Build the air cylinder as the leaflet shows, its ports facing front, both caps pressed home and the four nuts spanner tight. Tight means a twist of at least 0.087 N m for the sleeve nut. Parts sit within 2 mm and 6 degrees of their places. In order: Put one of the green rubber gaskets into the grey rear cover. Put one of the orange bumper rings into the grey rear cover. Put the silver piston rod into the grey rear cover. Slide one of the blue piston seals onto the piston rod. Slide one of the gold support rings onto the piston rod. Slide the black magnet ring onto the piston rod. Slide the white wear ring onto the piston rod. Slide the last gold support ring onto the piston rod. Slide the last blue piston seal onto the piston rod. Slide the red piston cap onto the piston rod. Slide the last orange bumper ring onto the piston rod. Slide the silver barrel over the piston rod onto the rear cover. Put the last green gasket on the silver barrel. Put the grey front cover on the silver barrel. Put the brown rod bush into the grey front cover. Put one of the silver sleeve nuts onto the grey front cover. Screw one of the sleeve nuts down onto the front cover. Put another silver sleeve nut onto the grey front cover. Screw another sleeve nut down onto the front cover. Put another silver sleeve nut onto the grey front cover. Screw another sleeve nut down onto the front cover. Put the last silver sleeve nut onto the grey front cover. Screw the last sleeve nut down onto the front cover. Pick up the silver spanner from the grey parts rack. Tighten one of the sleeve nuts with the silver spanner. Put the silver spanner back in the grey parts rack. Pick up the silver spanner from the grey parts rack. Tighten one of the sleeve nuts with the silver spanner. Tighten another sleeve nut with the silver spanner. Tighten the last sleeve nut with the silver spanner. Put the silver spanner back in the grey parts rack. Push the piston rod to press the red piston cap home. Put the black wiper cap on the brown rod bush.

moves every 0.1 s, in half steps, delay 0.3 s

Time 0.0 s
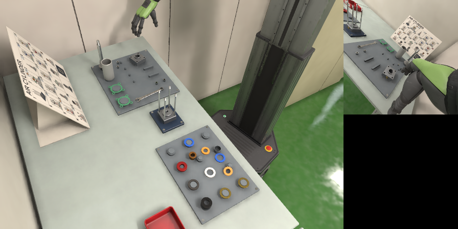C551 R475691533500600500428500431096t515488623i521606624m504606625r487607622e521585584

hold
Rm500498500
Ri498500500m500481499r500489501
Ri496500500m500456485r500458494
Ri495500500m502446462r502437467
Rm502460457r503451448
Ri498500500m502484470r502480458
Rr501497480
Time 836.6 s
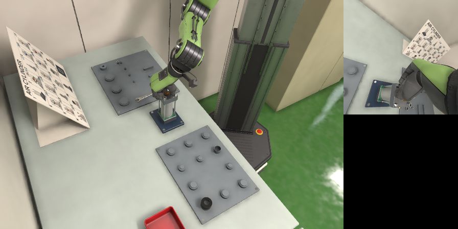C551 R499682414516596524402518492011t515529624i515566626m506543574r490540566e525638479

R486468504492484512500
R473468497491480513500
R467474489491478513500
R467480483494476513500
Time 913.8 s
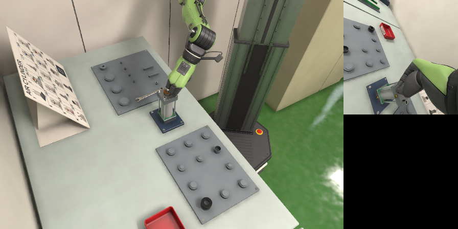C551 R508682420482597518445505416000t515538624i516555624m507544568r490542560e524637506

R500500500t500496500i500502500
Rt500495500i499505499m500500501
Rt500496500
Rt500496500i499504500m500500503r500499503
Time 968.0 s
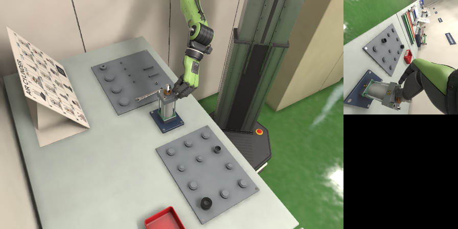C551 R508683420439579491528511405005t515532625i515561625m507543574r490541566e521631518

Rt500502500i500498500m500500501r500499500
Rt500504499i500496499m499500500
Rt501509497i502491497m500500497r500500498
Rt501513496i502488496r500500497
R500498500500504497500m500500497r500500497
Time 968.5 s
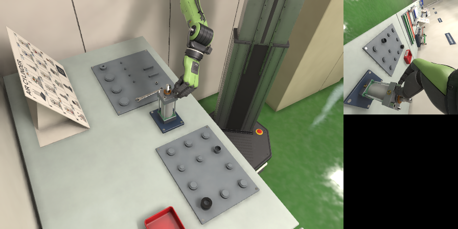C551 R508683420439579491528511405000t515535624i516558625m506543573r490540565e521631518

R500498500498512493500m500500497r500500497
R500498497499520489500m500500497r500500497
R500498497499526486500m500500497r500500497
R500498497498528485500
R497498497496530483500m500500497r500501497
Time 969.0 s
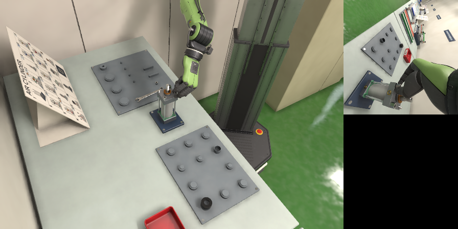C551 R508683420442581495521509403000t515537624i516558625m506544569r490540561e521632517

R497498497495530485500
R499498499496530486500
R497498497496530486500m500501498r500501499
R497498497496532486500
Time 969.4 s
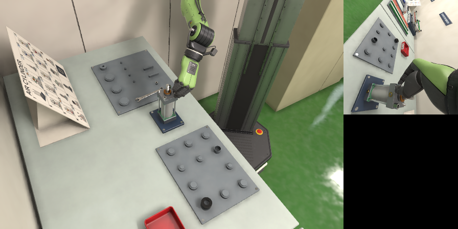C551 R508683420452587504500505400000t515537624i516557625m507544565r490541557e522633514

R497498497496532486500
R496500499498532487500t501509497i501492497m500501499r500501499
R497500500498532487500
R497500500498532487500t502510497
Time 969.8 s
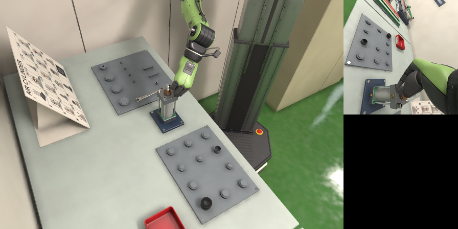C551 R508682420463592511478503402000t514539623i517553624m507545564r490542556e523635511

R497500500495532488500
R496500502497532489500t503509497
R494500500497528492500t502508497i501493498
R497500500498522493500t502505498i501496499
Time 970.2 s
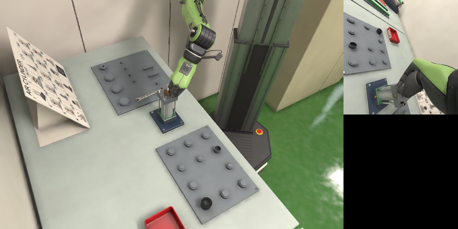C551 R508683420475595517457504410000t514540623i517553624m507546563r490543556e523636508

R499500501498512496500t500502500i500499500r500500501
Rt500498500i500501500m500500501
Rt500497500i499503500
R499502501500500500500t500495500i499504500m500499501r500499501
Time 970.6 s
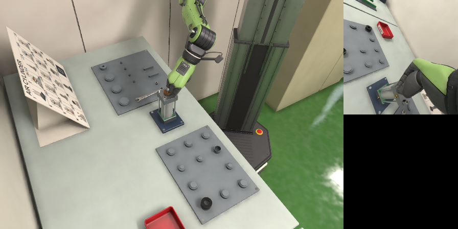C551 R508682420483597518443505418000t514538624i517554625m507546563r490543556e524637505

Rt501494500i499506500m500498504r500498504
Rm499499505r500498506
Rt501497501i499504501m499500506r500499506
Ri499503501m499500506r500500505
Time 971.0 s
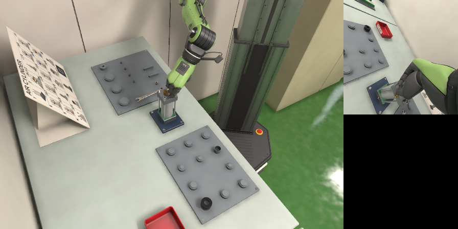C551 R508682420483597518443505418003t514533624i516559625m507545565r490542558e524637505

R503502497501494501500r500500503
R503500497502486504500r500500502
R501502499502478507500m500500501
R503502500503470511500
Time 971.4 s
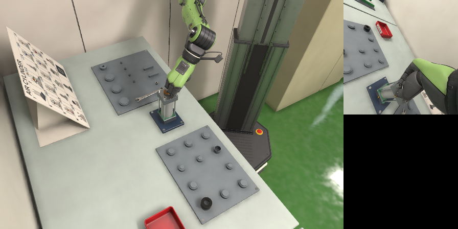C551 R508682420482597518444505417008t515530625i515563625m506544573r490541565e524637506

R504500501503468511500
R504500501505468512500
R504500501504468514500
R504502501504468514500
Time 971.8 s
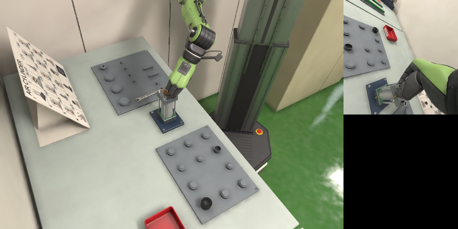C551 R508682420473595516461504408008t515530625i515563625m506544574r490540566e523636508

R504500501504468514500
R504500501504468514500
R504502501504470514500
R504502501504470514500
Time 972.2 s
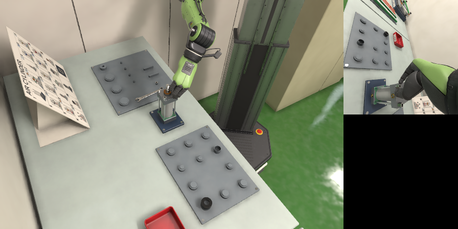C551 R508682420462592512480504402008t515530625i515563625m506544574r490540566e523635511

R503502503502470515500
R503502503502470515500
R503502503502470515500
R503502503502472515500t500502500i500498500
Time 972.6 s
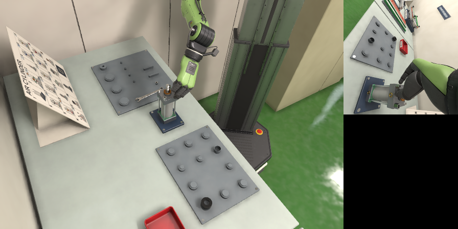C551 R508682420450586503504506400008t515530625i515563625m506544574r490540566e522633515

R504502501502476513500t501506499i501495499
R503502503503480511500t500501500i500498500
R501502501502488507500
hold
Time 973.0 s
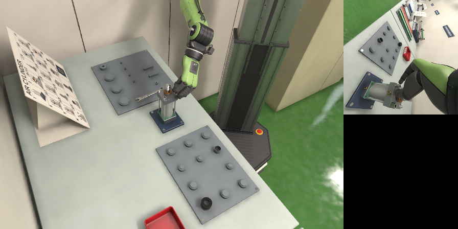C551 R508683420441580493523509403005t515532625i515561625m506544574r490540566e521632518

hold
Rt500503500i500497500
Rt500504499i500497499
Rt500502500i500498500
Rt500503499i500497499
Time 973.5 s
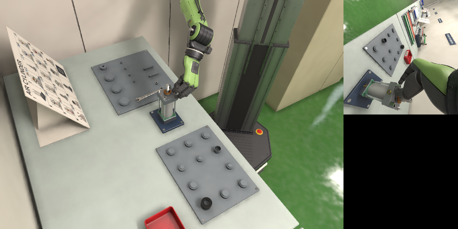C551 R508683420439578491528511405005t515533625i515561626m506544574r490540566e521631519

Rt501507498i501492498m500500499r500500499
Rt501511496i502489496m500500497r500500497
hold
R500498500500506497500t501510497i502489497m500500497r500500497
R500498500498512493500t501510497i502490497m500500497r500500497
R501498499498520487500t501510497i502489496m500500497
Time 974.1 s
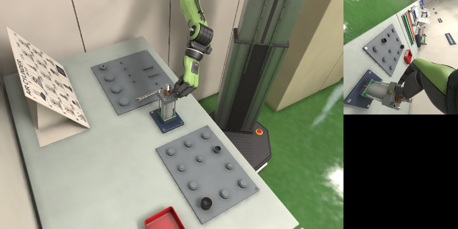C551 R508683420439579491528511405000t515536624i516558625m506544572r490541564e521631519

R500498497498526485500m500500497r500500497
R499498499498528485500t501511497m500500497
R499498499498530485500i501489496m500500497r500501497
R497498497498530485500t501509497i501490497m500500497
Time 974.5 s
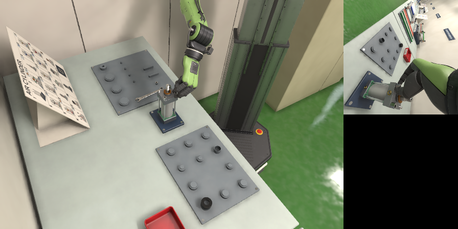C551 R508683420443582496518508402000t515536624i516557625m506544568r490541560e522632517

R497498497496530486500t501505498i501494498m500500497r500501498
R497498497496530486500t501504499i501496499m500501499r500501499
R499498499496532486500m500500501r500501501
R499498499496532486500m500500502
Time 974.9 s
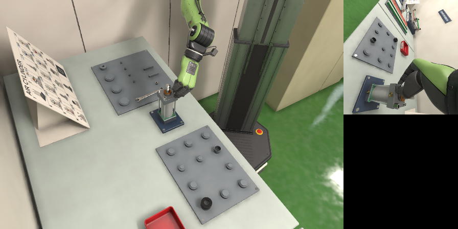C551 R508683420453588505498505400000t515536624i516557625m507544564r490542557e522634514

R496500499496532486500t500504499i500496499
R494500500498532487500
R494500500498532487500r500499501
R494500500497532489500
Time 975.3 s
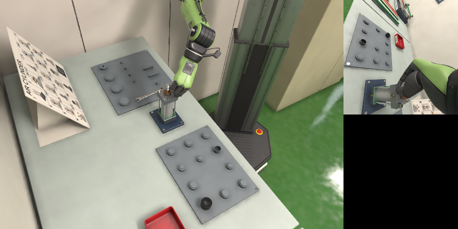C551 R508682420465593512476504403000t516538624i517555625m507545565r490543558e523635510

R494502500497532489500t500503499m500500501
R496502502497528492500
R496502502498520493500t499502500i500499500r500500501
R496502502498512496500t499500500i500501500
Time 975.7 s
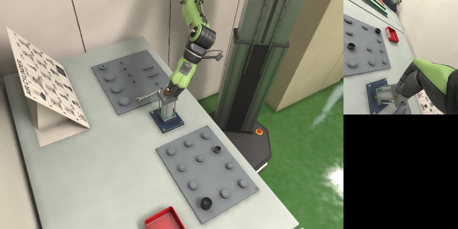C551 R508682420477596517454505411000t516539623i516554625m507545566r490542559e523636507

Rt500499500i500501500m500499501
R497502503t499495500i499505500m500499502r500499502
Rt500494500i499507500m500499502
Rt499495500m500500503r500499503
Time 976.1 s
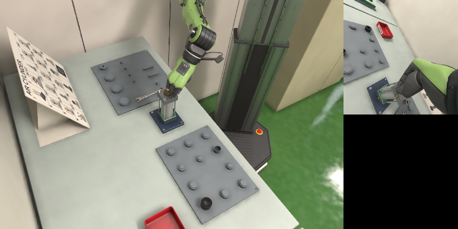C551 R508682420483597518443505418000t516538624i516555625m507545567r490542559e524637505

Rm499500503r500500503
Ri499502501m499500503r500500503
Ri499502501
Rt500499500m500500502r500500502
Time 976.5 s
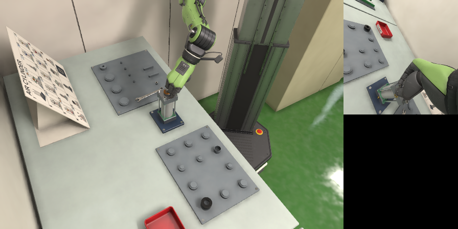C551 R508682420483597518443505418006t516532624i516561625m507544570r490540562e523637506

hold
hold
Rt500499501
Rm499500501
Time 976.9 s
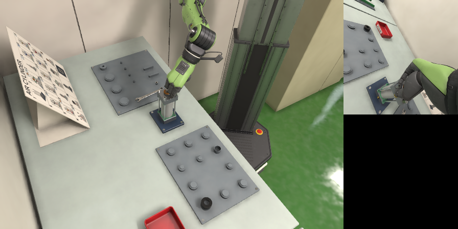C551 R508682420483597518443505418007t515531624i515563625m507544572r490541565e523637506

hold
hold
R501502499501496501500
R503502500502488504500
